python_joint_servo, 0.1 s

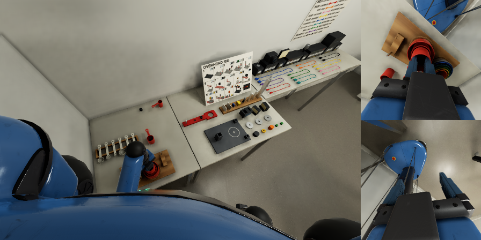R joints 0 -55 144 0 -89 0, 122 -215 144, 0 0 -100, 0 -100 0, 94. L joints 5 -28 129 4 -103 -123, 257 217 116, -3 -7 -100, -88 48 -1, 21. Torso joints 806. Base. Head 12 58. Camera 97 14 898, 52 11 -85, 21 -98 0
right.servo_j([-0.007, -0.955, 2.507, 0.000, -1.553, 0.007])
right.gripper.move(0.094)
left.servo_j([0.091, -0.480, 2.252, 0.070, -1.804, -2.150])
left.gripper.move(0.021)
torso.move(0.806)
base.move(0.000, 0.000, 0.000)
head.move(0.209, 1.011)

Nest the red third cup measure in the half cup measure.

left.servo_j([0.088, -0.482, 2.249, 0.070, -1.798, -2.146])
left.gripper.move(0.030)
base.move(0.000, 0.000, -0.001)
